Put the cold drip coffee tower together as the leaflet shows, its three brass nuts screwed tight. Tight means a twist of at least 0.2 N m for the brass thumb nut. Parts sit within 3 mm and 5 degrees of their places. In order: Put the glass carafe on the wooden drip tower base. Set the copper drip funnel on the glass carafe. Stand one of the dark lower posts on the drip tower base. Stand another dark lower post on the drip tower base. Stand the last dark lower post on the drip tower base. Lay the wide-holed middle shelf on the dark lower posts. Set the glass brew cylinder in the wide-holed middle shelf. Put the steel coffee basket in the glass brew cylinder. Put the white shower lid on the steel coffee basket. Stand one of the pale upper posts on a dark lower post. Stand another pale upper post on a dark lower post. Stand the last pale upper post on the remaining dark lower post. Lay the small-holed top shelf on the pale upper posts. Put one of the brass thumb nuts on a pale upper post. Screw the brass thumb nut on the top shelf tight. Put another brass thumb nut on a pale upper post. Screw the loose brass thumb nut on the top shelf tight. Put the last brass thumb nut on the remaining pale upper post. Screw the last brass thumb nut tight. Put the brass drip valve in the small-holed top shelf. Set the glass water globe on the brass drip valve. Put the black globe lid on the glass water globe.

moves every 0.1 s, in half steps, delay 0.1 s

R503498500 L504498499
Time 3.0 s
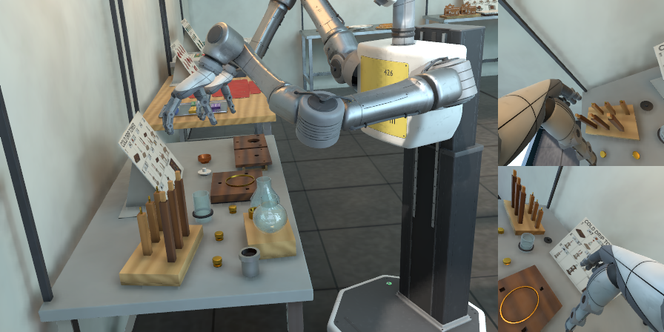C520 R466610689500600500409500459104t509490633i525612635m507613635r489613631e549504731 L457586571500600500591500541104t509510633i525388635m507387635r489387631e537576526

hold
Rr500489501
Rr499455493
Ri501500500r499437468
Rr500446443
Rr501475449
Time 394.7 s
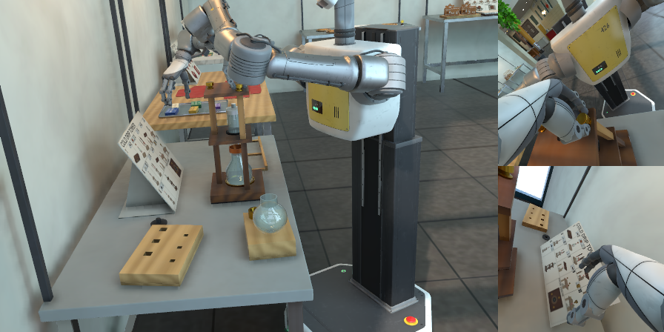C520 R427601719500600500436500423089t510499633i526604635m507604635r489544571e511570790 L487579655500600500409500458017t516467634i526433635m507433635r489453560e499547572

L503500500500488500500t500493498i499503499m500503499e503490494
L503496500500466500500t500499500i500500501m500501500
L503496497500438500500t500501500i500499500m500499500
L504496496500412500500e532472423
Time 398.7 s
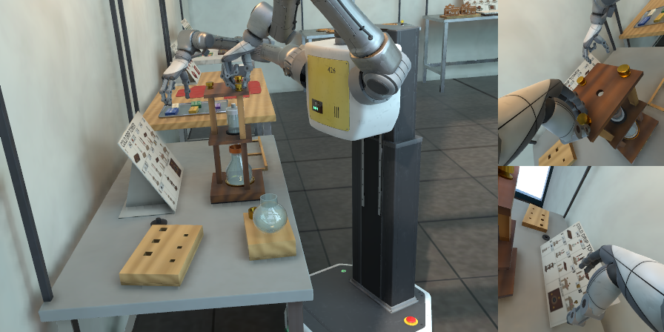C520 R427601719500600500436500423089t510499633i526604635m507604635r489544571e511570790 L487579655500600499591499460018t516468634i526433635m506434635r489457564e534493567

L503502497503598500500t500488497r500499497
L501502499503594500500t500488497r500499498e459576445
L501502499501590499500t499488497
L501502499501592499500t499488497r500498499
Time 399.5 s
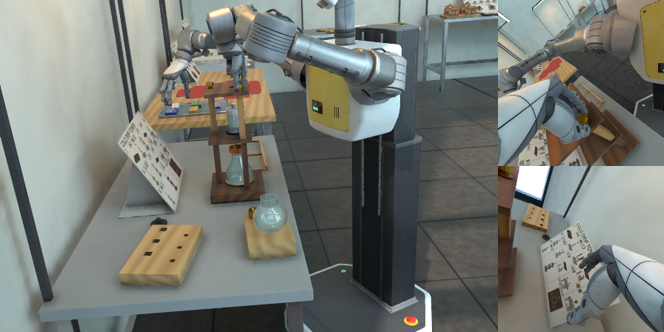C520 R427601719500600500436500423089t510499633i526604635m507604635r489544571e511570790 L487579655499600500472500404018t516467634i526433635m506434635r489453560e513531550

L504502502500604497500t499488497e445558590
L503502500499594499500t499488496
L503502500499578499500t498488496
L503502500499546499500t498488496
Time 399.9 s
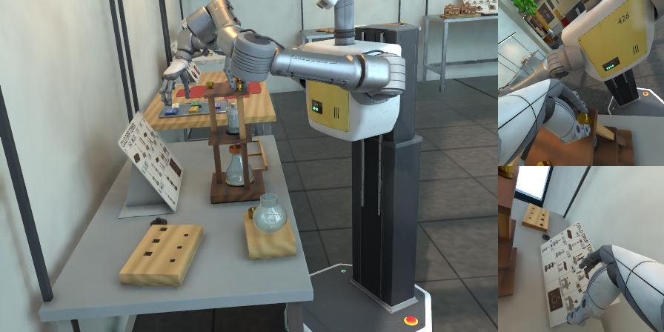C520 R427601719500600500436500423089t510499633i526604635m507604635r489544571e511570790 L487579655499600501416500447018t516468634i526433635m506434635r489453560e502544566

Lt498488497
Lt498488497
Lt498488497
Lt498488497m500505498
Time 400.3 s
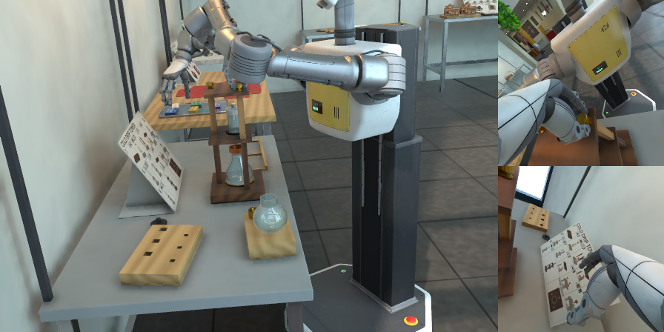C520 R427601719500600500436500423089t510499633i526604635m507604635r489544571e511570790 L487579655500600501409500458018t516468634i526433635m506434635r489453560e500546572

L504500499499486501500t499494499i499503499m500502499
L504496499499464501500t500501500i500499500m500500501e511484471
L503496497500436500500m500499500
L503496497500410500500i500499500e536466419
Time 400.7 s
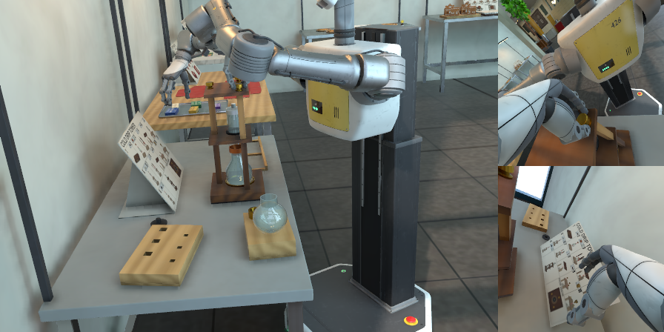C520 R427601719500600500436500423089t510499633i526604635m507604635r489544571e511570790 L487579655500600499418499442020t515469634i526432635m506433635r489453560e501545569

L503496497501394501500t500500499i500499500m500499499
L504496499501390501500t500501500i500498500m500499500e563424421
L504498499504390502500t500503500i500497500m500497500
L504498499504392502500e587374473
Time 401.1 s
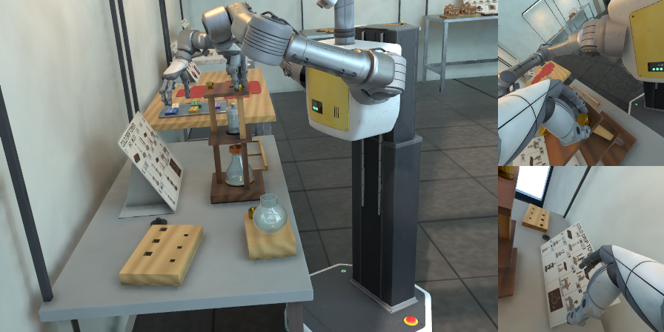C520 R427601719500600500436500423089t510499633i526604635m507604635r489544571e511570790 L487579655500600498482498402023t515470634i526430635m506431635r489453560e511533552

L506496500504400502500t500501500
L506496500503408503500i500499500m500498500r500502505
L506496500503414503500i500499500r500503507
L504498499501412501500i500499500r500503507
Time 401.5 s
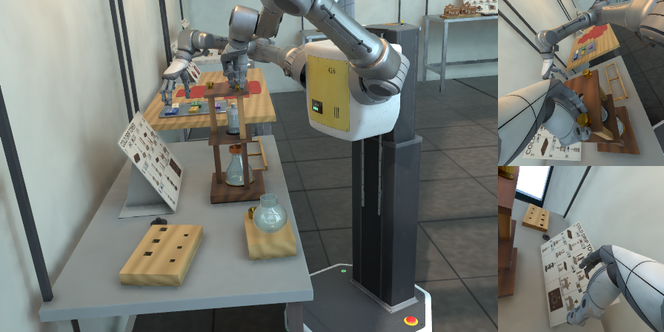C520 R427601719500600500436500423089t510499633i526604635m507604635r489544571e511570790 L487579655501600499552499415027t515471634i526428635m506428635r489455563e529505553

L503498497501408501500m501499500r500501506
L501498499500400503500
L503498500500394503500r500500503e521448607
L506498503500390503500
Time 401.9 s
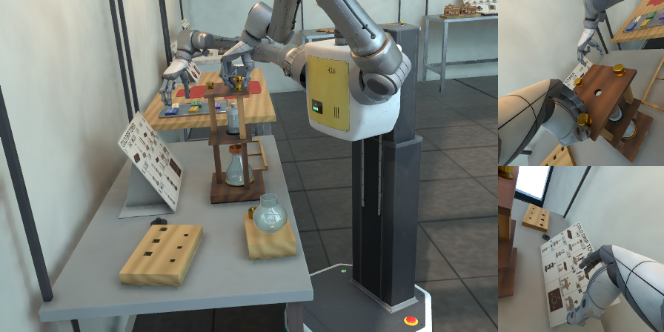C520 R427601718500600500436500423089t510499633i526604635m507604635r489544571e510570790 L487579655501600500595499469028t515471634i526427635m507427635r489456570e537492566

L504496502499390501500e530456639
L503496500497404503500
L504498499497426503500e496498583
L504498499497454500500e479512542
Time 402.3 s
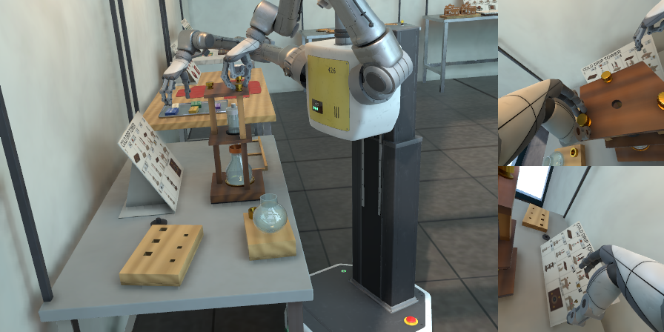C520 R427601719500600500436500423089t510499633i526604635m507604635r489544571e510570790 L487578655500600501591500541028t515471634i526427635m507427635r489457571e543483591

L503500497497480500500
hold
hold
hold
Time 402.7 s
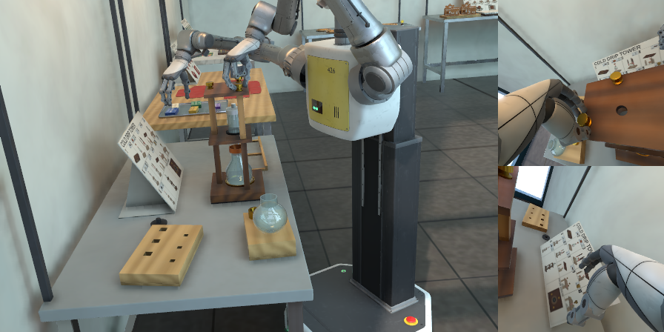C520 R427601718500600500436500423089t510499633i526604635m507604635r489544571e510570790 L487578655500600500584500554028t515471634i526427635m507427635r489457571e541484596

hold
L503498497500490500500i500502500m500502500
L503498497500480500500t500497501i500505500m500505500
L503498500500484500500i500505500
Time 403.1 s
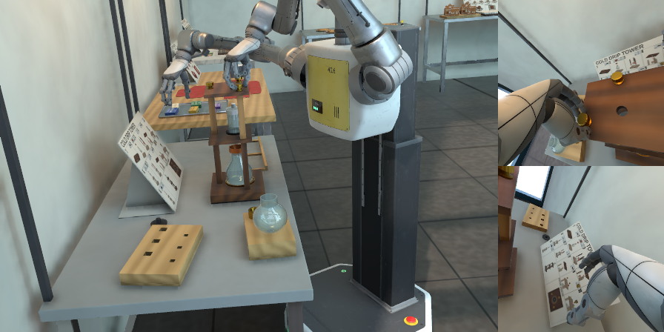C520 R427601719500600500436500423089t510499633i526604635m507604635r489544571e511570790 L488578655500600500582500558027t515471634i526428635m507428635r489457571e541484598

Lt501496500i500505500m500505500
Lt501495500i500505500m500505500
Lt500498500i500501500m499500500
L503502497501506501500t501493498i499503499m499502499r500500499
